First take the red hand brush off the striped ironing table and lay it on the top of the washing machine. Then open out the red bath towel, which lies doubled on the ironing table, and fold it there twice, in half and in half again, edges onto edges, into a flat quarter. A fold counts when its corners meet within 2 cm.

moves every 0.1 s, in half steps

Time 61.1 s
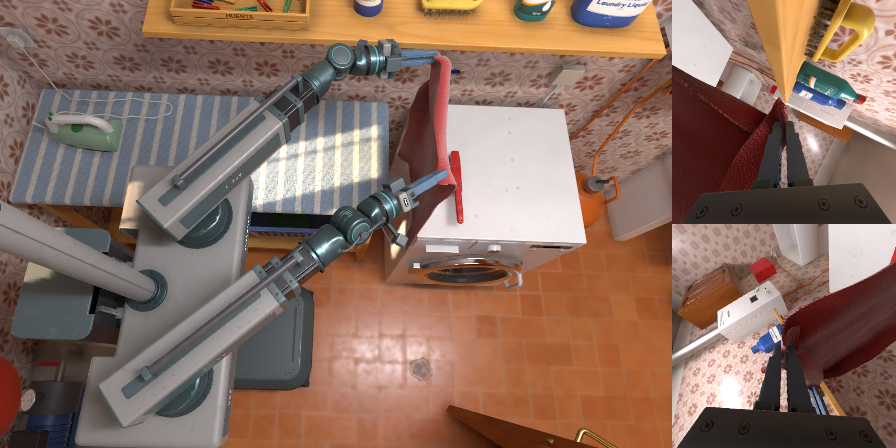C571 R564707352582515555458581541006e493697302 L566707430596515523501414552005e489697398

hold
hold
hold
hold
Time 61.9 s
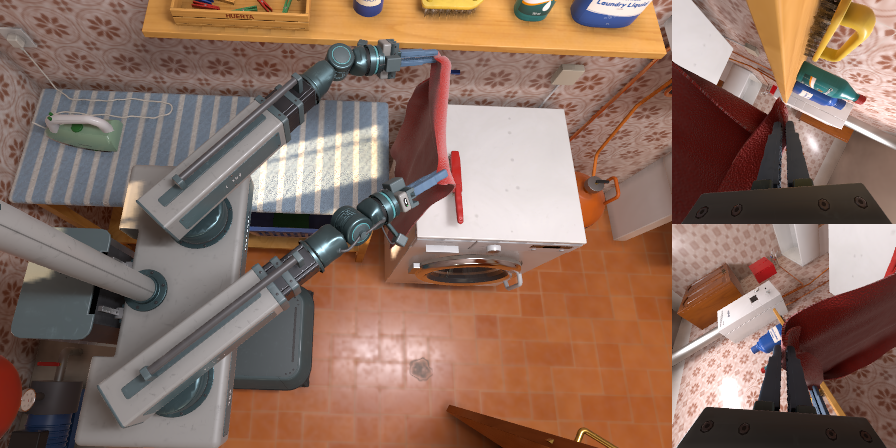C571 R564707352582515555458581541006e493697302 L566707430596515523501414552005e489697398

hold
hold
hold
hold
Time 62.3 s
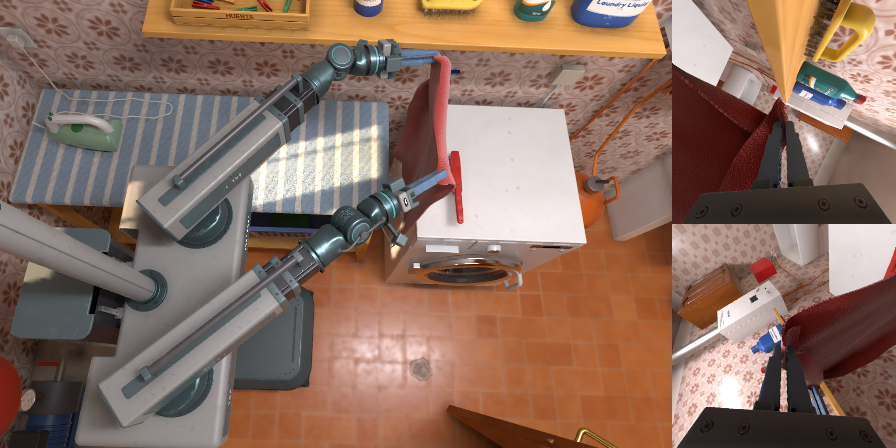C571 R564707352582515555458581541006e493697302 L566707430596515523501414552005e489697398

hold
hold
hold
hold
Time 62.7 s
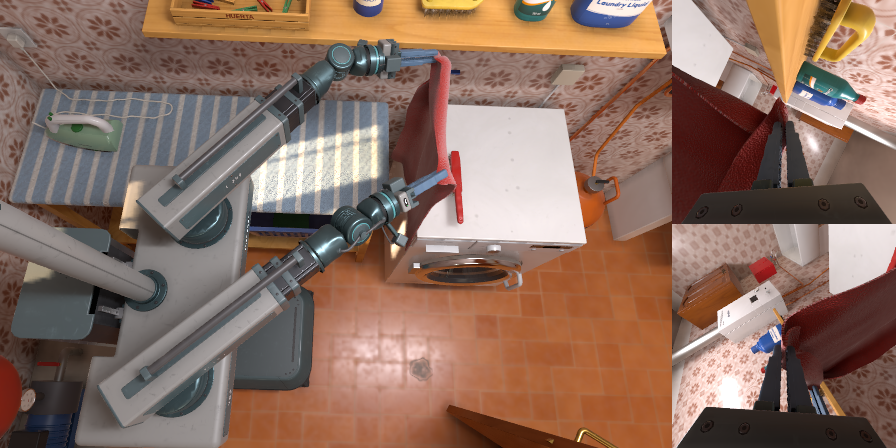C571 R564707352582515555458581541006e493697302 L566707430596515523501414552005e489697398

hold
hold
hold
hold
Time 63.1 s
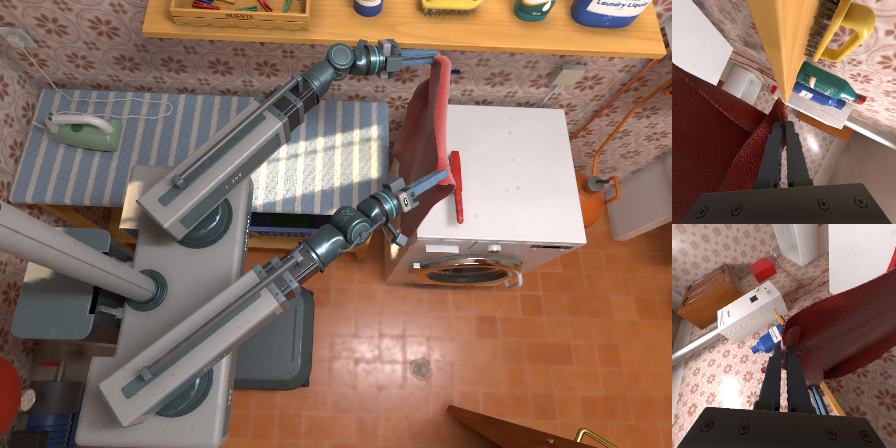C571 R564707352582515555458581541006e493697302 L566707430596515523501414552005e489697398

hold
hold
hold
hold
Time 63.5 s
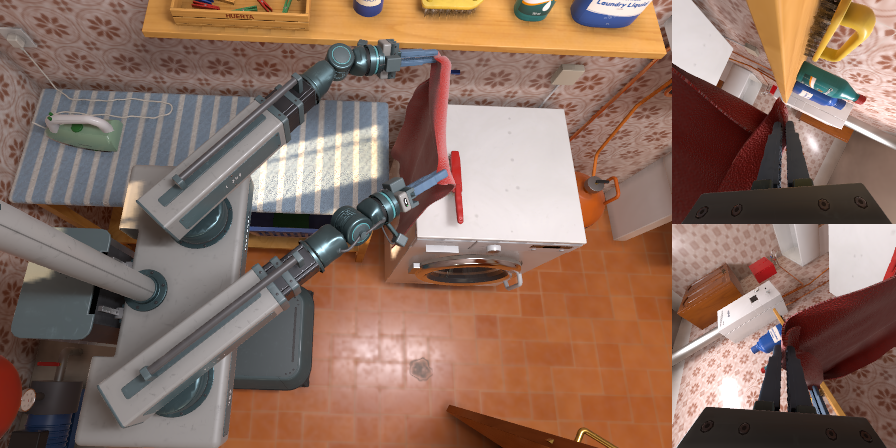C571 R564707352582515555458581541006e493697302 L566707430596515523501414552005e489697398

hold
hold
hold
hold
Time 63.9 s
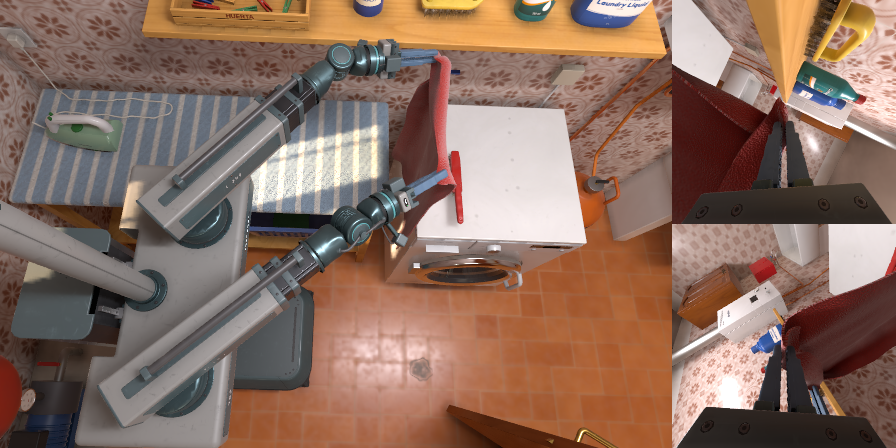C571 R564707352582515555458581541006e493697302 L566707430596515523501414552005e489697398

hold
hold
hold
hold
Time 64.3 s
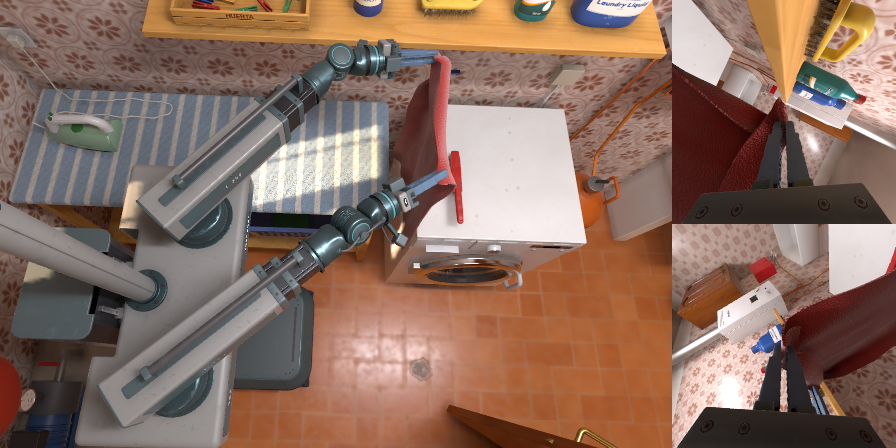C571 R564707352582515555458581541006e493697302 L566707430596515523501414552005e489697398

hold
hold
hold
hold
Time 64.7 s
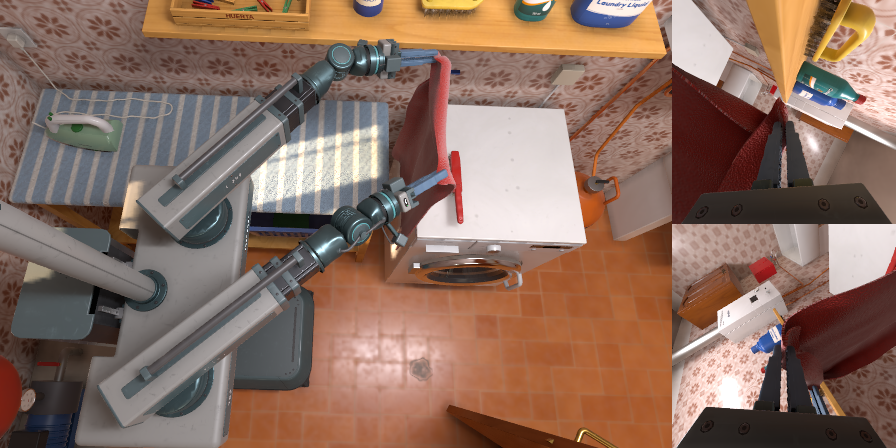C571 R564707352582515555458581541006e493697302 L566707430596515523501414552005e489697398

hold
hold
hold
hold
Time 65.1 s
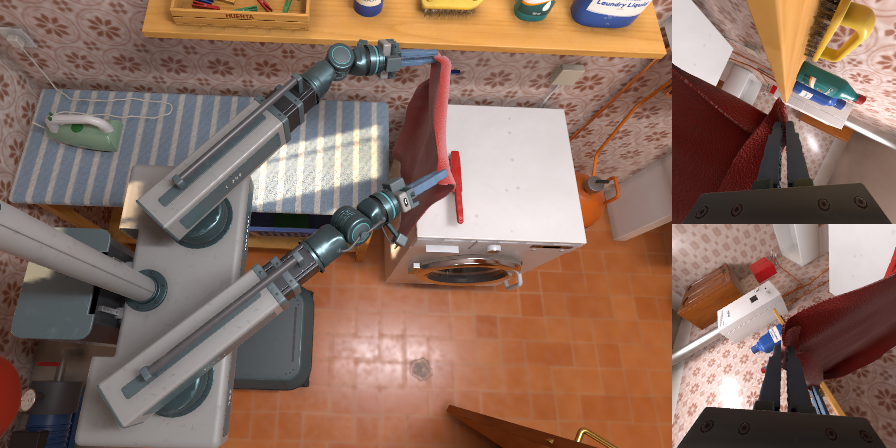C571 R564707352582515555458581541006e493697302 L566707430596515523501414552005e489697398

hold
hold
hold
hold
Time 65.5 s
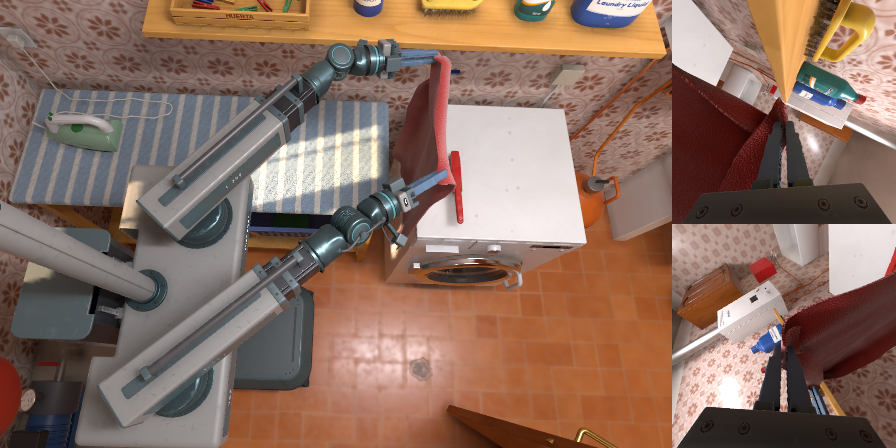C571 R564707352582515555458581541006e493697302 L566707430596515523501414552005e489697398

hold
hold
hold
hold
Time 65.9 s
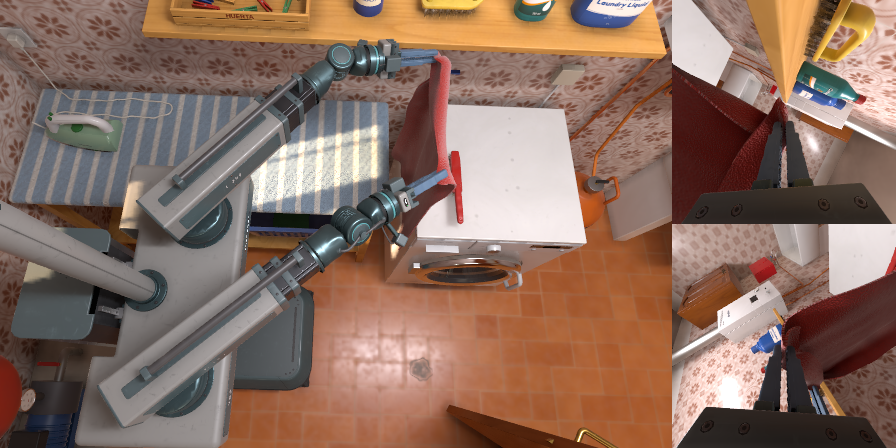C571 R564707352582515555458581541006e493697302 L566707430596515523501414552005e489697398

hold
hold
hold
hold
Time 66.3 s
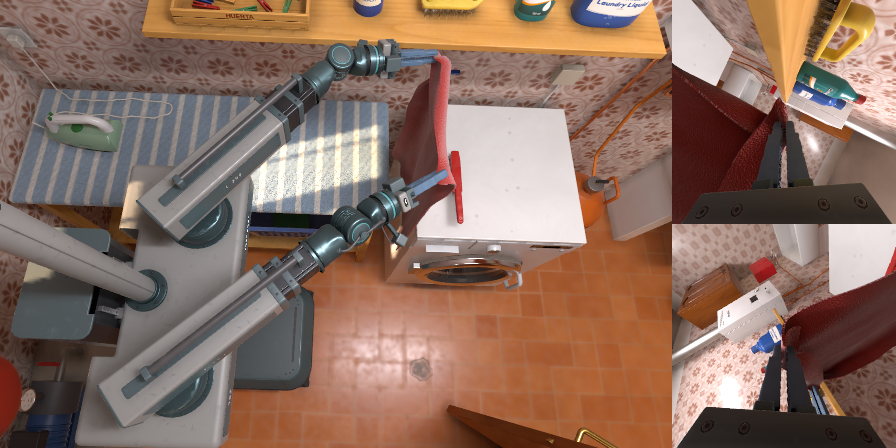C571 R564707352582515555458581541006e493697302 L566707430596515523501414552005e489697398

hold
hold
hold
hold
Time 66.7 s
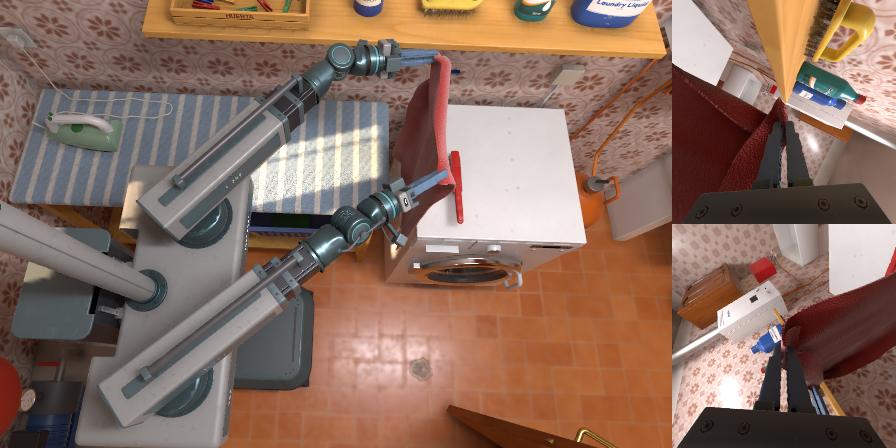C571 R564707352582515555458581541006e493697302 L566707430596515523501414552005e489697398

hold
hold
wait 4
R498500496 L498498496
R498506496e498510501 L498504496e500510500
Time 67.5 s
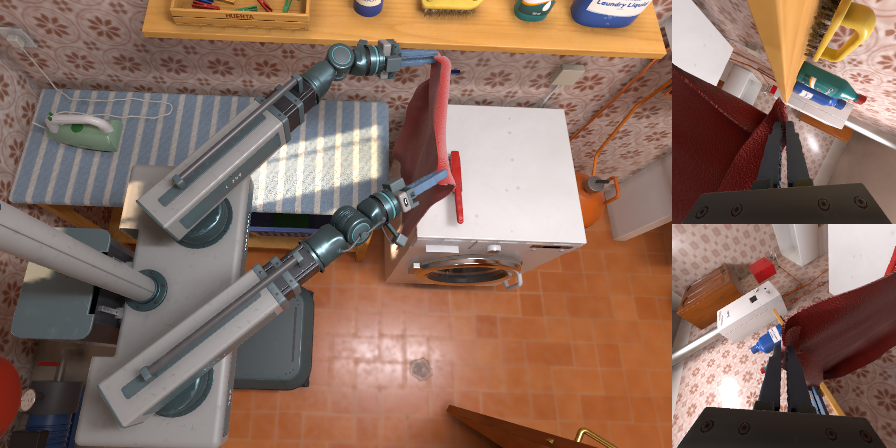C571 R564708352582516554457581541006e493697302 L566707430596515523501414552005e489697398

R498512496e498518501 L498512496e500518500
R497520497e498526501 L497520497e500526500
R497526497e498530501 L497526499e500530500
R498534496e500538500 L499534498e501538502
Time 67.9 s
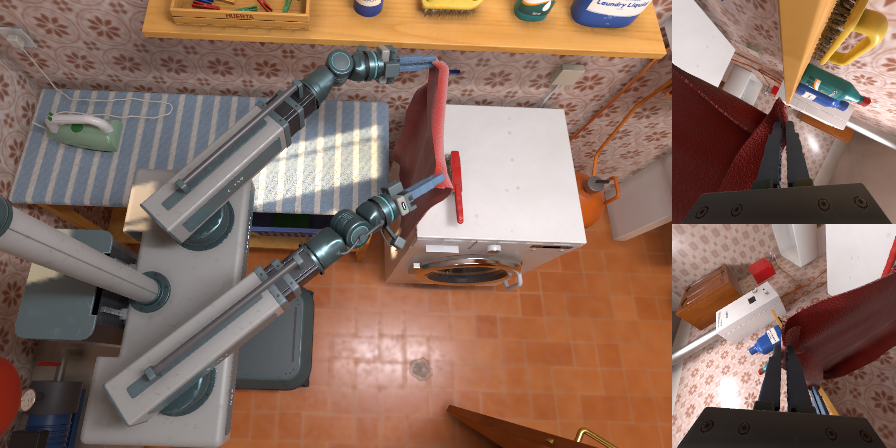C571 R564713352582515555458581541006e493702302 L566713430596515523501414552005e489702398

R498540496e500542500 L498540496e501542502
R498544496e500544500 L498544496e500544500
R498550496e501544502 L497548497e501544502
R498554496e501546502 L499554498e501546502
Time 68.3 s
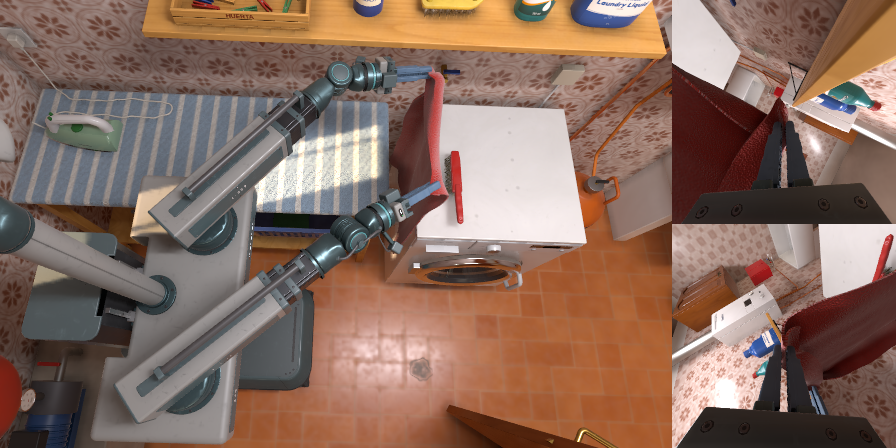C571 R564724352582516554457581541006e493712302 L566723430596516523502415552005e489712398

R498552496e501546502 L499552498e501546502
R498548496e501544502 L498548496e501544502
R498544496e500544500 L497546497e500544500
R498546496e499544503 L497546497e500544500
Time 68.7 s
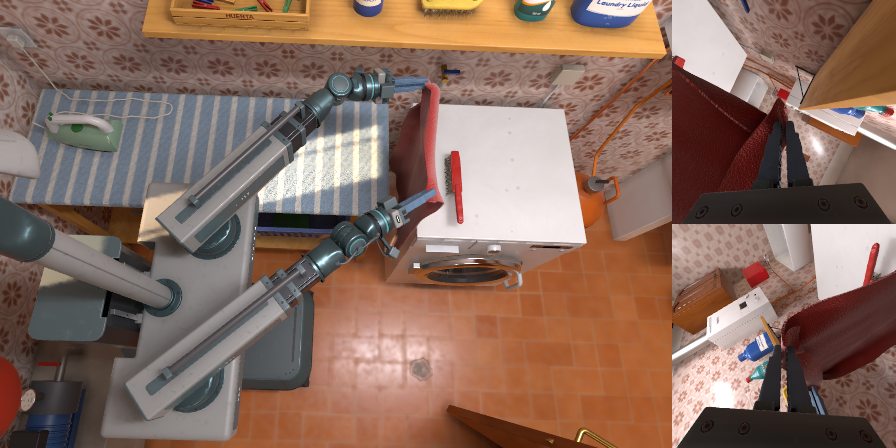C571 R564734351582517554457581540006e493722301 L566734430596517523502415552005e489722398

R497546499e499544503 L499546498e501544502
R497546499e499544503 L499546498e501544502
R498546496e500546500 L498546496e500546500
R498546496e500544500 L497546497e500544500
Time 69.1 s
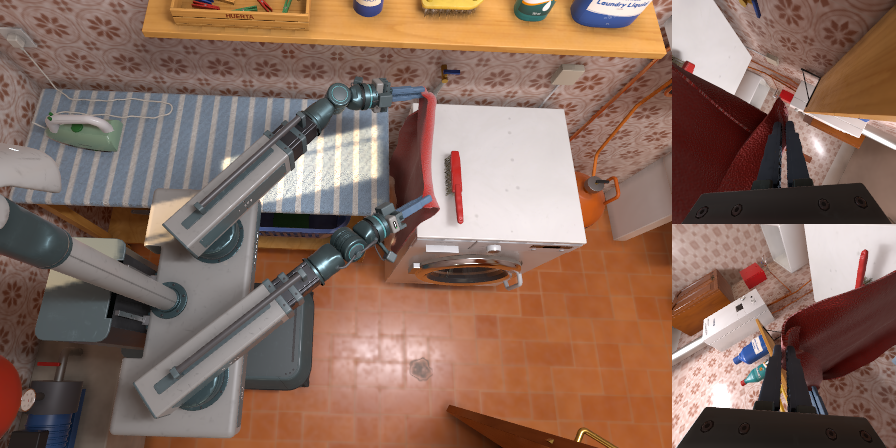C571 R564744352582517554457581540006e493732302 L566744430596516523502415552005e489732398

R498546496e500544500 L498546496e500544500
R498548496e499544503 L499546498e501544502
R498548496e498544501 L499548498e501544502
R498548496e499546503 L497548499e501546502
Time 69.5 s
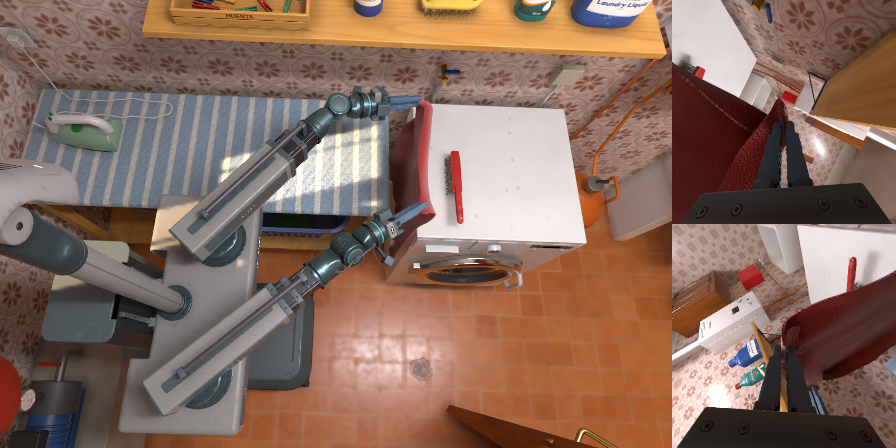C571 R564754351582517554457581540006e493742302 L566754430596517523502415552005e489742398

R497546499e498546501 L497546497e500546500
R497546499e498546501 L498546496e500546500
R498546496e498546501 L499546498e500546500
R498548496e500546500 L499548498e501546502
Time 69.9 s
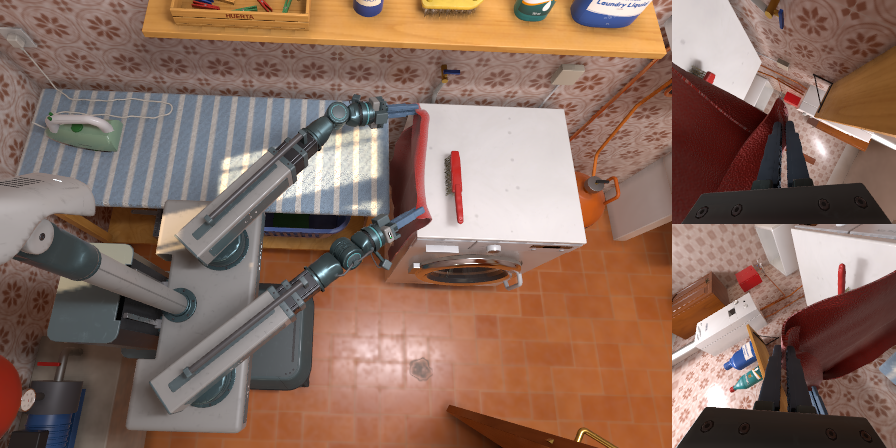C571 R564763352582517554457581540006e493752302 L566763430596517523502415552005e489752398

R498548496e500544500 L497548497e500544500
R499548498e499544503 L497548497e500544500
R498546496e498544501 L499546498e501544502
R497546497e498546501 L499546498e501546502
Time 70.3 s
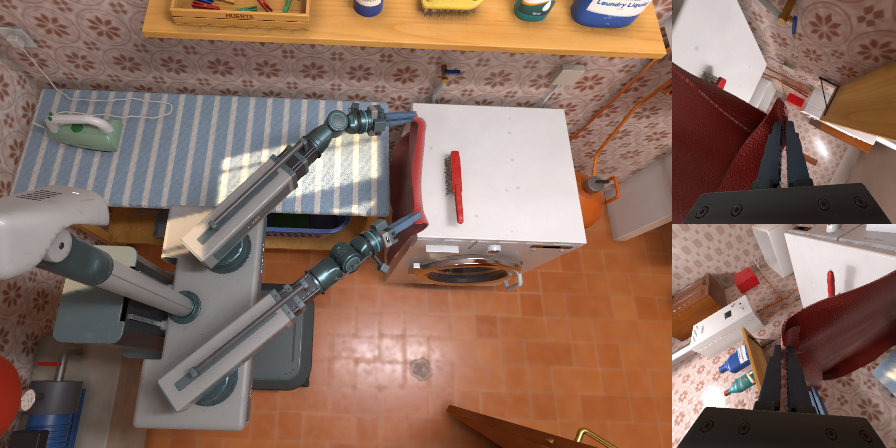C571 R564774351582517554457581540006e493762302 L566774430596517523503415552005e489762398

R497544497e498544501 L499544498e500544500
R499546498e501544502 L498546496e500544500
R499546498e501544502 L499546498e500544500
R499546498e500544500 L499544498e500544500
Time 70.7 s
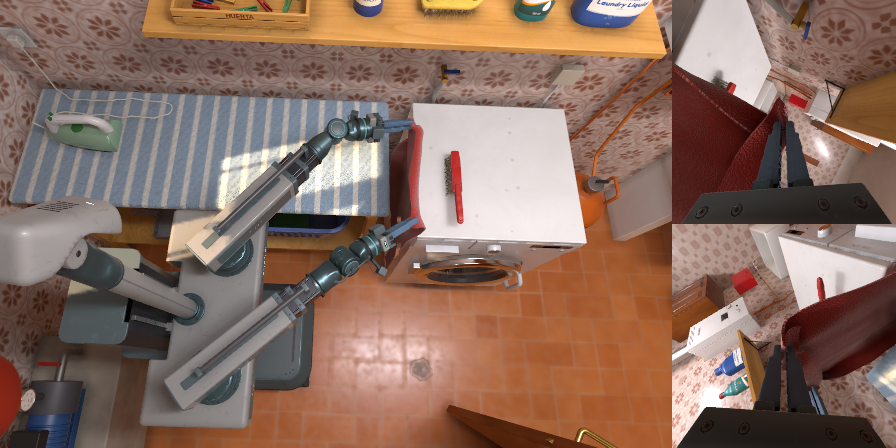C571 R564783352582517554457581540006e493772302 L566783430596517523502415552005e489772398

R498548496e500544500 L497546499e500544500
R498546496e500544500 L497546497e498544501
R498544496e498544501 L498546496e500544500
R499546498e498544501 L499546498e500544500
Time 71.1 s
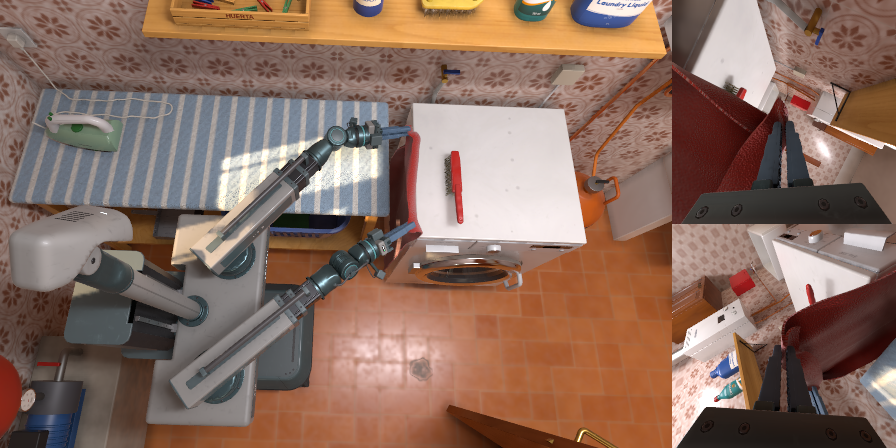C571 R564794351582517554457581540006e493782302 L566794430596516523502415552005e489782398

R499546498e499544503 L499546498e501544502
R499544498e498544501 L497544499e500544500
R497540497e498544501 L499540498e498544501
R497534497e497544499 L499534498e498544501
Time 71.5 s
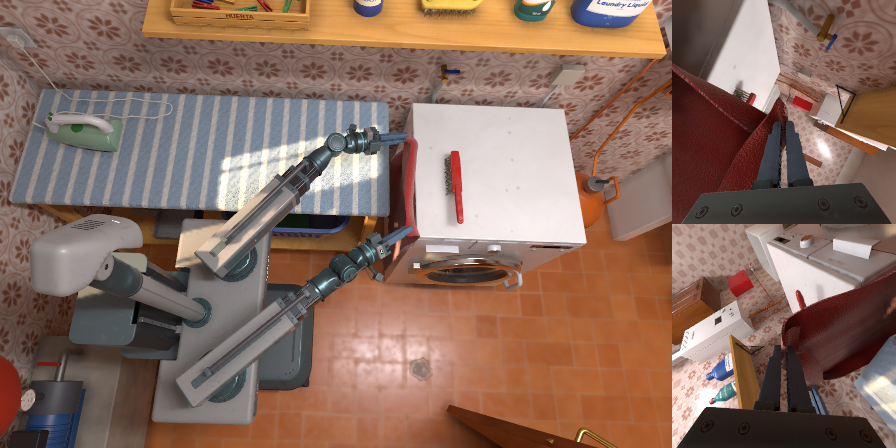C571 R564803352582516554457581541006e493792302 L566803430596516523502415552005e489792398

R498526496e498534501 L499524498e500534500
R499518498e500522500 L497516497e498522501
R499508498e500512500 L497508497e500512500
R498502496e500506500 L499502498e500506500
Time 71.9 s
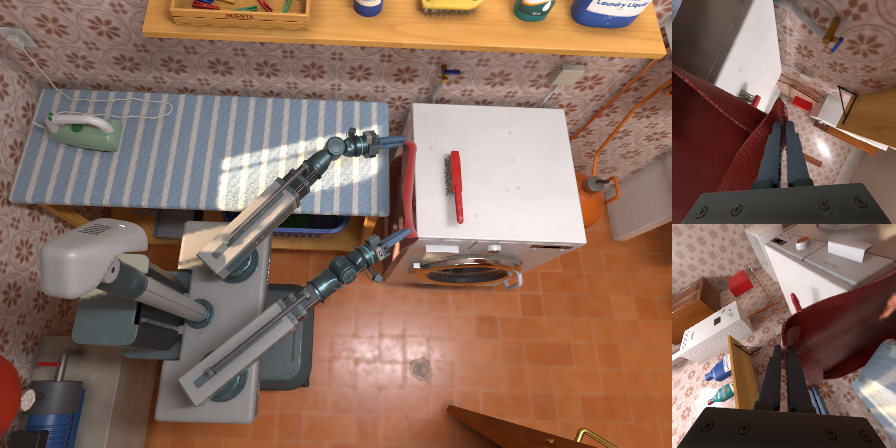C571 R564807352582515555458581541006e493797302 L566807430596515523501414552005e489797398

R498498496 L499498498
hold
hold
hold
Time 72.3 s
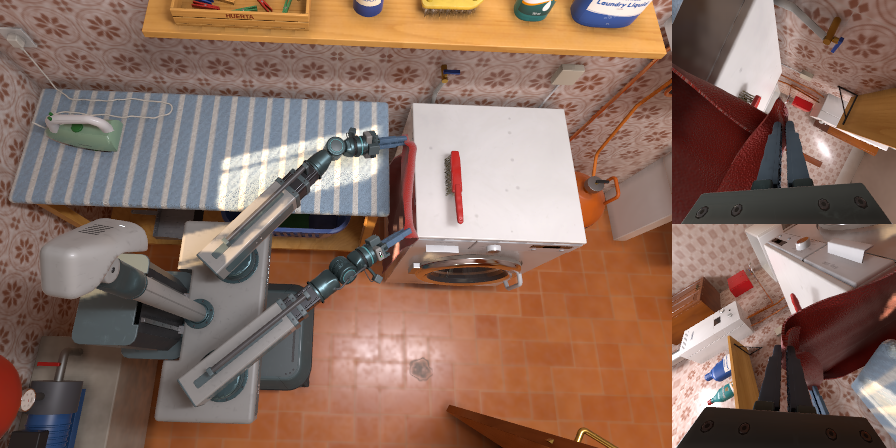C571 R564807351582515555458581541006e493797301 L566807430596515523501414552005e489797398

hold
hold
hold
R499502518502498504500 L501512517509492509500
R502506539503494507500 L502526539517482518500
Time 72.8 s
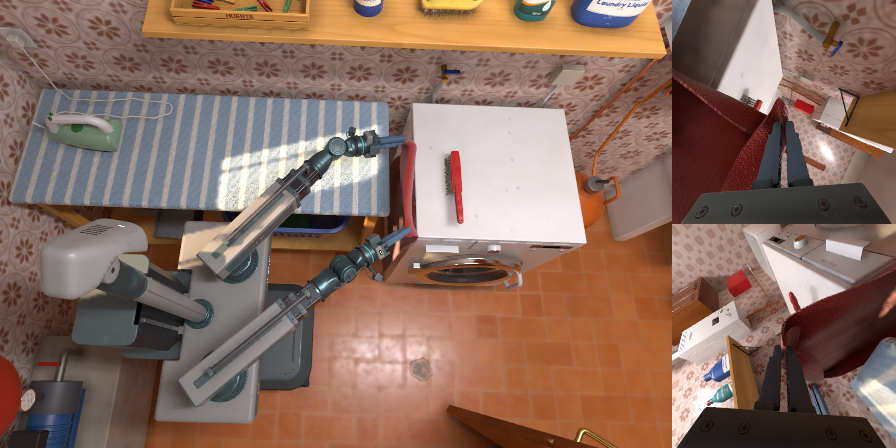C571 R564808354581517556456580541006e493797302 L566809432594518527503413548005e489797398

R505510553507492510500 L504532556523474525500
R505508557507490510500 L504530560525472526500
R504508560507490510500 L503526563526472528500
R503508554507490510500 L502518556525474526500
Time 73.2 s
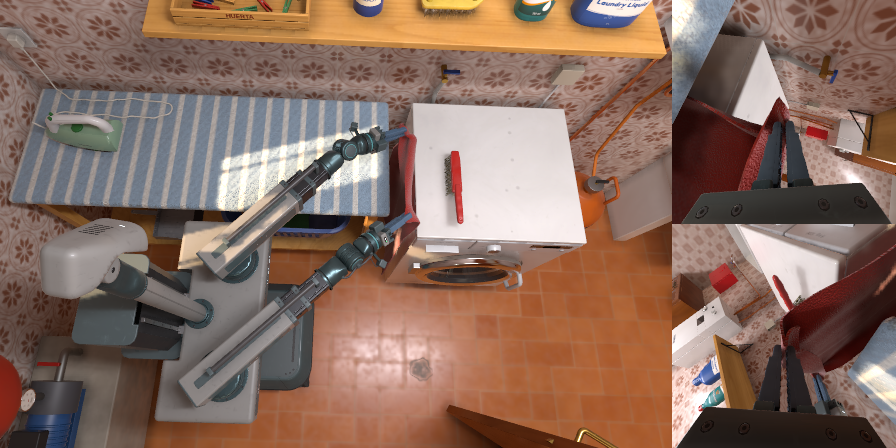C571 R565811367576521562447574541006e498797311 L567816445583529548512407534005e497797398

R500508547505490511500 L501510550524476522500
R501508544505492511500 L500506547524478522500
R501506544505492511500 L498504547524478522500
R498508543506490513500 L496500548522476523500
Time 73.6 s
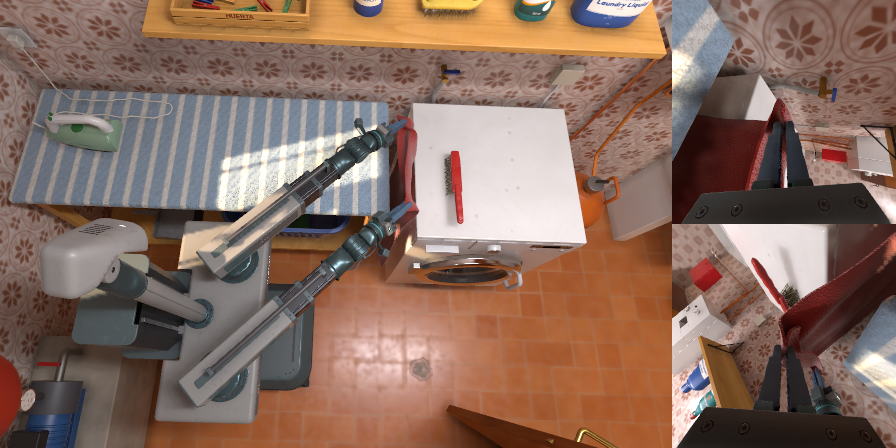C571 R566813377570524567438568540006e503797317 L568818455569532565523405521005e505797399

R495510542508488516500 L494496549522474523500
R495512542508488516500 L491492548524474524500
R489516543508484523500 L487494548524474528500
R478526543510474535500 L474500549522468538500
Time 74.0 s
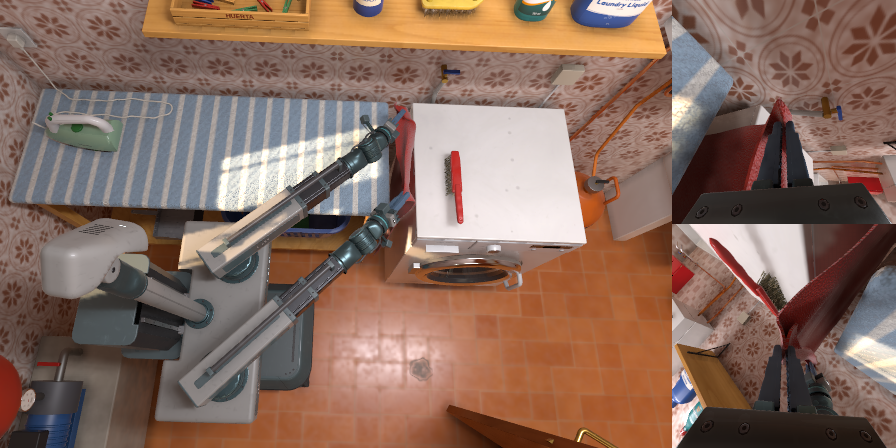C571 R564817387558530576424555536006e509798323 L567818465549532581539409512005e515798400

R464530541511468548500 L464502545518466543500
R447530529510462555500 L447506533510470541500
R429528518505460559500 L430512519503476534500
R413530507498462563500 L412516510497482526500
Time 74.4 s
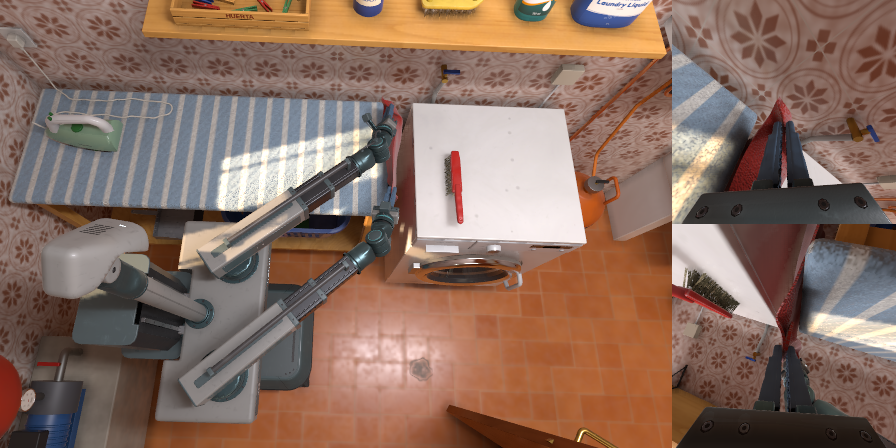C571 R552824394521541589403518514006e519798322 L555821472523536590559421517005e521798401

R398532503492462563490 L399516505493490519500
R387528499485462562500 L387518504490496511500
R386518498481462559500 L387518499489498505500
R395508498482466552500 L398516499489500501500
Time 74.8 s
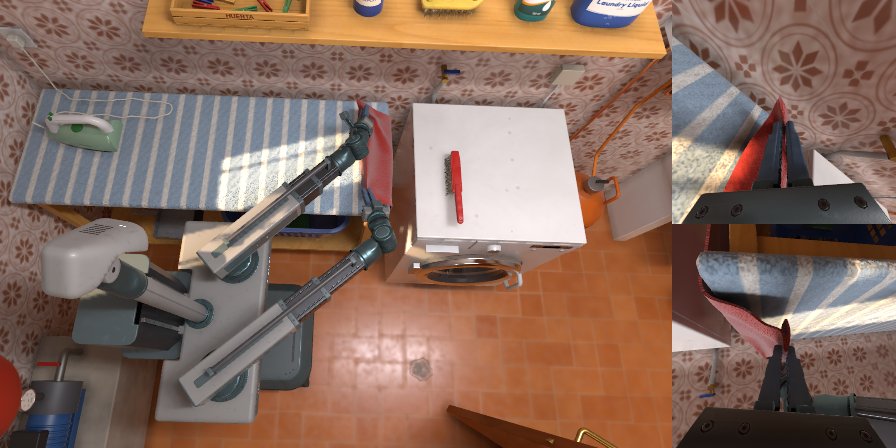C571 R530829394478550584404475489005e524798325 L532825473517544588564427524005e505798401

R412498497485472544500 L415514498491500500500
R435492497489480534500 L436510499494500501500
R454488497493486523500 L455506499496500500500
R475492498497492512500 L477500498
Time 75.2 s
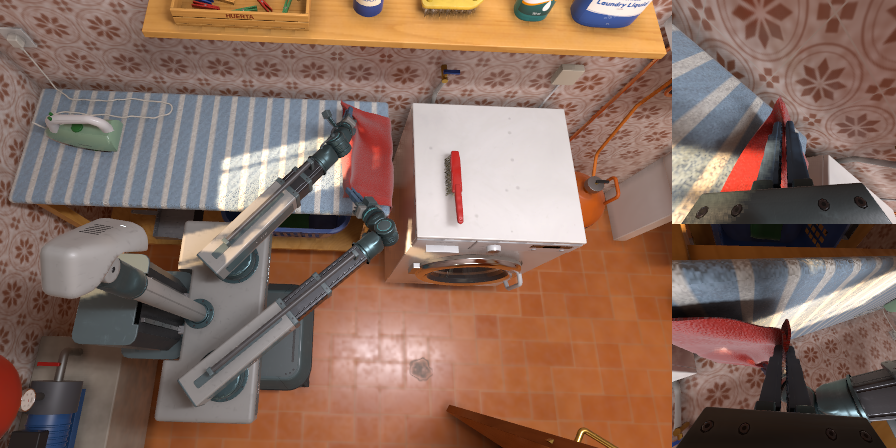C571 R518828394457548576413454480005e526797330 L520828473518548586564428527005e492797401

hold
R499496498 L499496498
hold
hold
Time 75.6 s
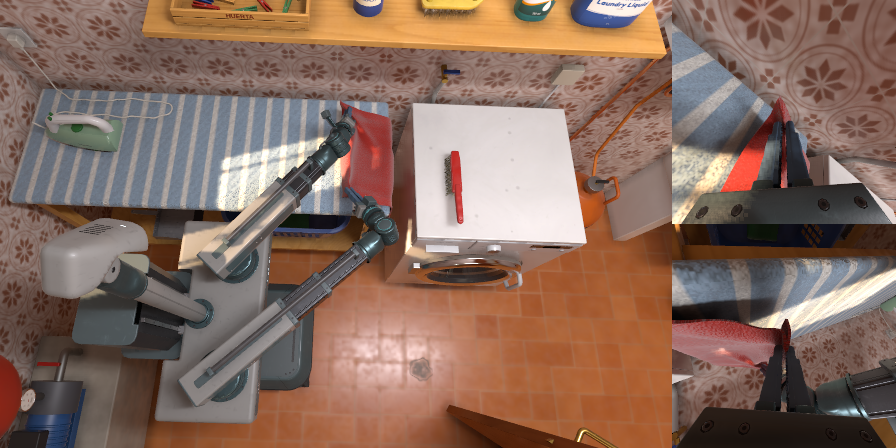C571 R518828394456548576414453479005e526797331 L520828473518548586564428527005e492797401

hold
R499496498 L498496501
hold
hold
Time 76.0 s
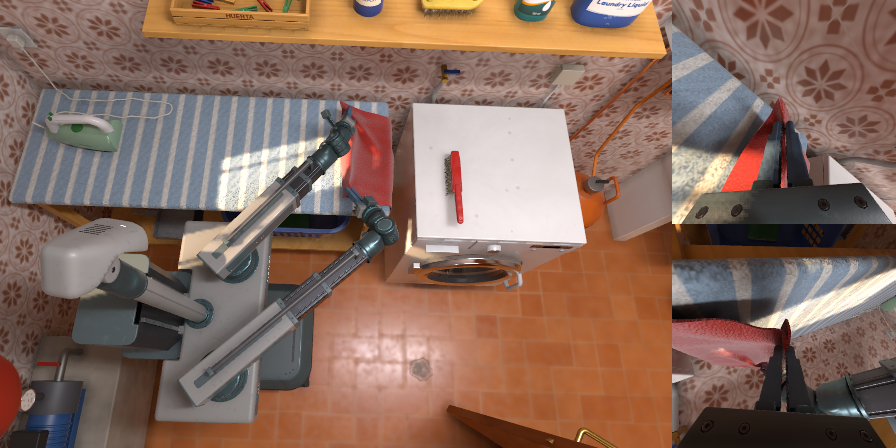C571 R518828394456548576414454479005e526797331 L520828473518548586564428527005e492797401

hold
hold
hold
hold
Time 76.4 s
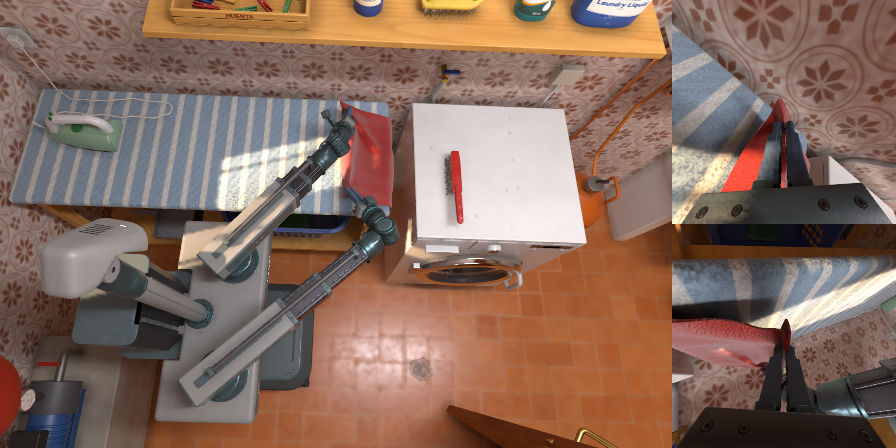C571 R518828394456548576414454479005e526797331 L520828473518548586564428527005e492797401

hold
hold
hold
hold
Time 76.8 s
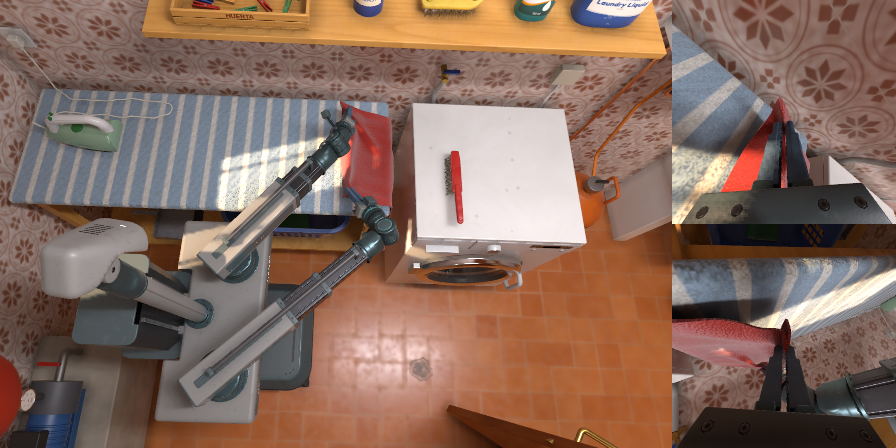C571 R518828394456548576414454479005e526797331 L520828473518548586564428527005e492797401

hold
hold
hold
hold
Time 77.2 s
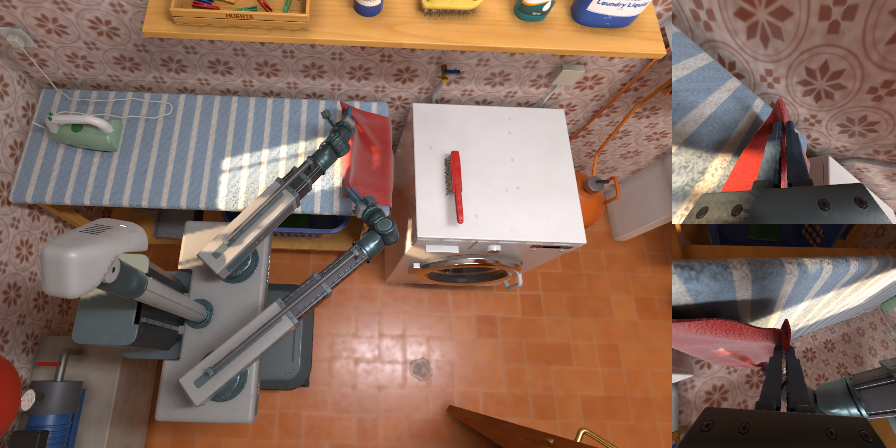C571 R518828394456548576414454479005e526797331 L520828473518548586564428527005e492797401

hold
hold
hold
hold
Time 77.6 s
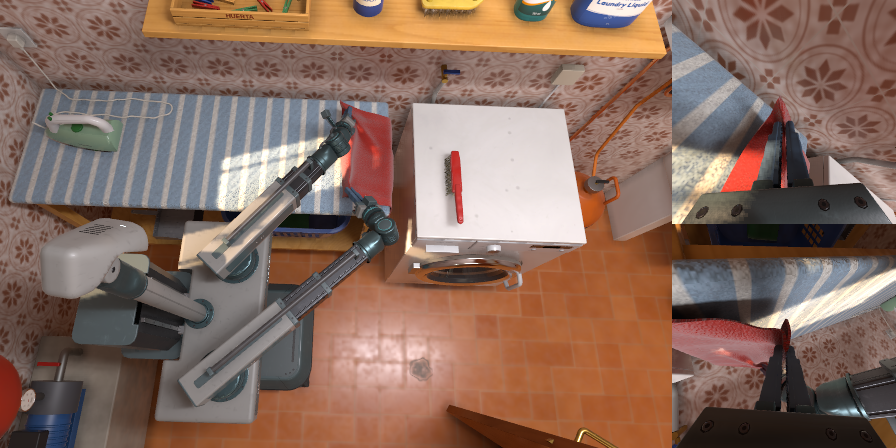C571 R518828394456548576414454479005e526797331 L520828473518548586564428527005e492797401

hold
hold
hold
hold
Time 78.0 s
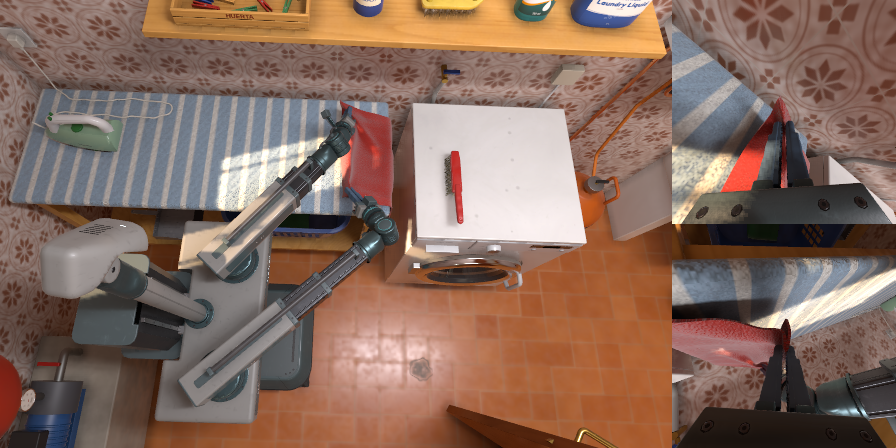C571 R518828394456548576414454479005e526797331 L520828473518548586564428527005e492797401

hold
hold
hold
hold
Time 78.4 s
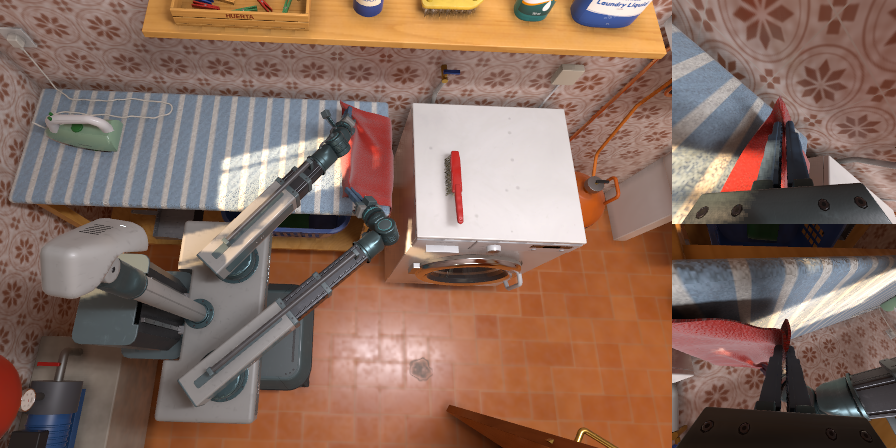C571 R518828394456548576414454479005e526797331 L520828473518548586564428527005e492797401

hold
hold
hold
hold
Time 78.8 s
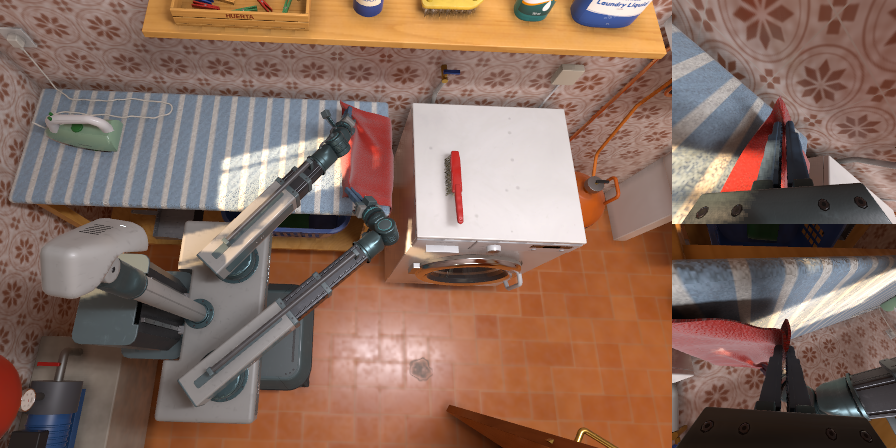C571 R518828394456548576414454479005e526797331 L520828473518548586564428527005e492797401

hold
hold
hold
hold
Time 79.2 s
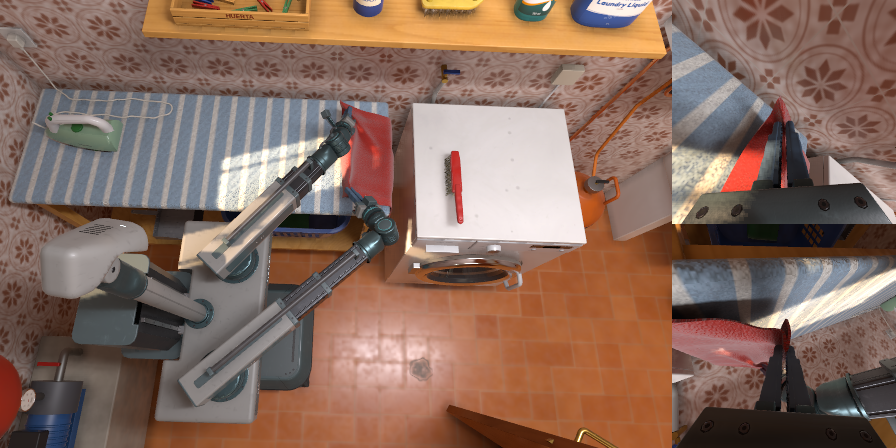C571 R518828394456548576414454479005e526797331 L520828473518548586564428527005e492797401

hold
hold
hold
hold
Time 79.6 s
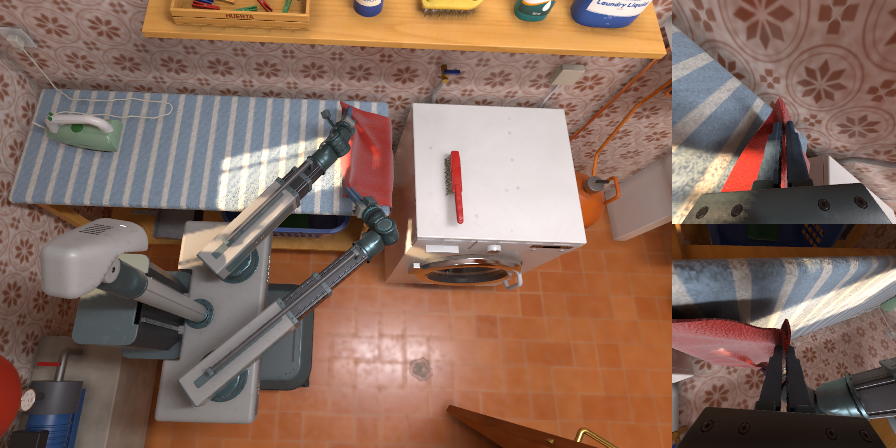C571 R518828394456548576414454479005e526797331 L520828473518548586564428527005e492797401

hold
hold
hold
hold
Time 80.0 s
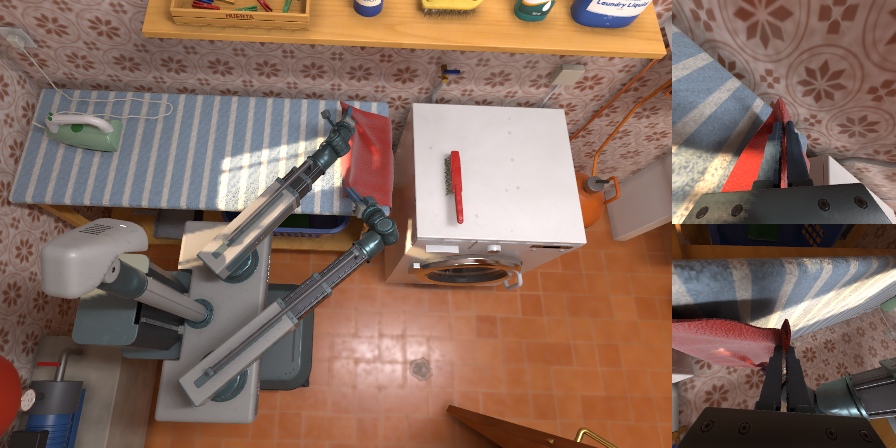C571 R518828394456548576414454479005e526797331 L520828473518548586564428527005e492797401

hold
hold
hold
hold
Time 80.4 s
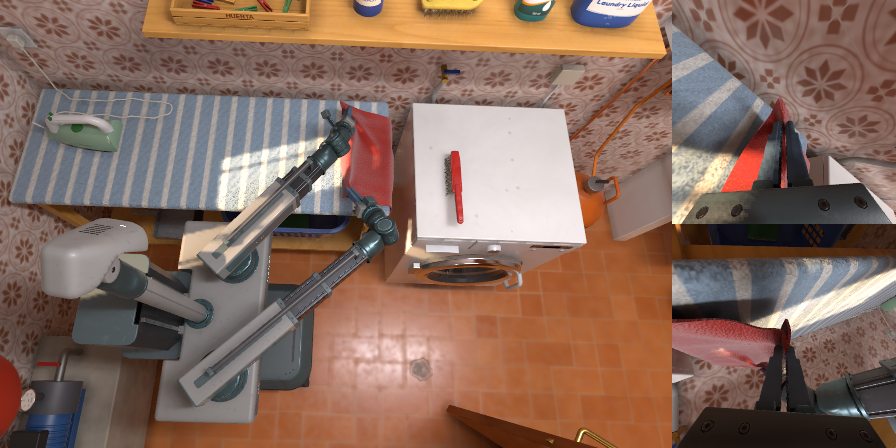C571 R518828394456548576414454479005e526797331 L520828473518548586564428527005e492797401

R478500499495496504500 L478504499495504494500
R453506500490494507500 L453510500490508487500
R428508501485490511500 L428512498487512482500
R413510498484488512500 L415512498483516477500
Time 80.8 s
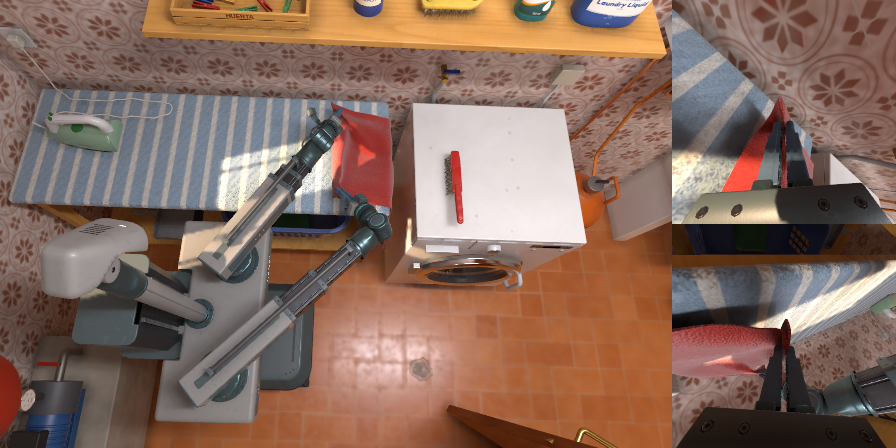C571 R507830395450551569418447479005e522797334 L510830473529552580558424528005e480797403

R407510499482486513500 L407510499482516475500
R402508499480486514500 L402506499484516474500
R401506500481486516500 L402504497484514479500
R396504500480486514500 L397502497484514481500
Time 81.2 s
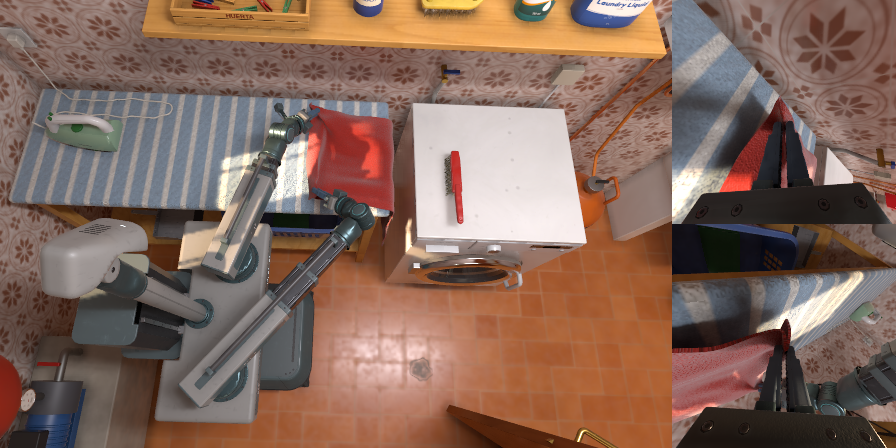C571 R487832395438555556425437480005e510797340 L489833473546556569549419533005e455797406

R392504500482486513500 L395502498485512483500
R389502499481488511500 L392502500487510486500
R389502499483490510500 L392504500489506494500
R389500499482490508500 L389504499491502500500
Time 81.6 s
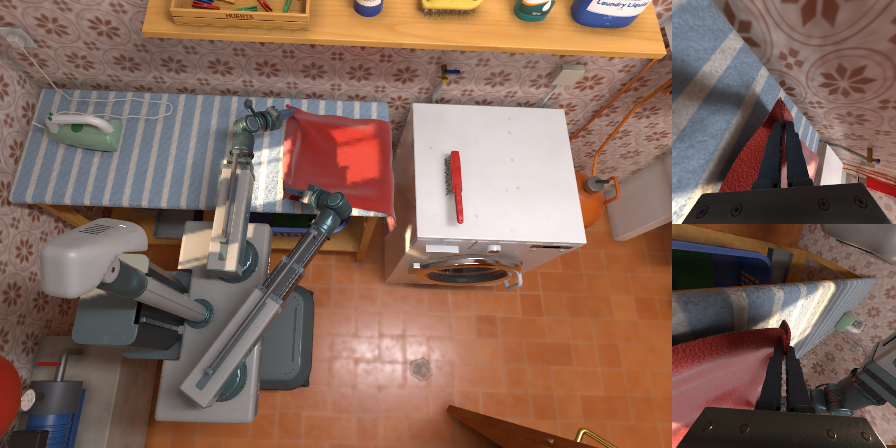C571 R463833395430557543432429484005e495798347 L466834474554558561545419537005e433798411

R386502498484490508500 L387506499495496503500
R385504498486492504500 L387508499499492507500
R394504499488494503500 L396508500501490511500
R409502498490494502500 L407506499501490513500
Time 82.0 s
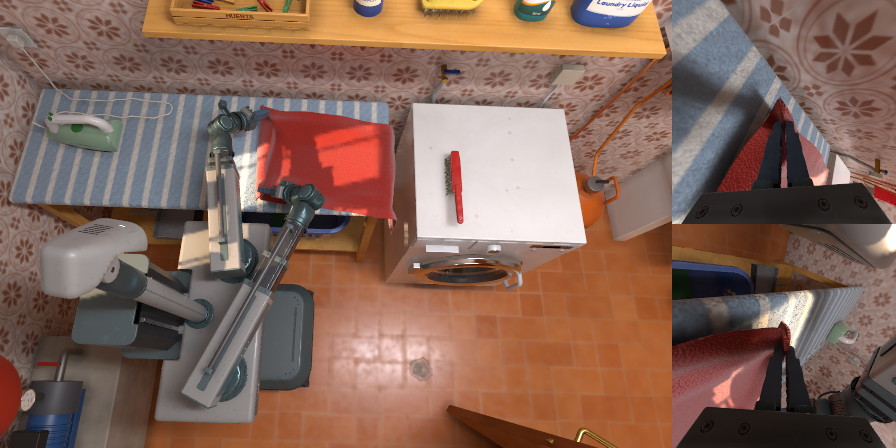C571 R442835395427559534434426487005e477798352 L445836474549560563546421540005e417798410

R429500500492496502500 L427504499501492511500
R446500498494496501500 L446502498502494508500
R466498498496498502500 L466500498501494506500
hold
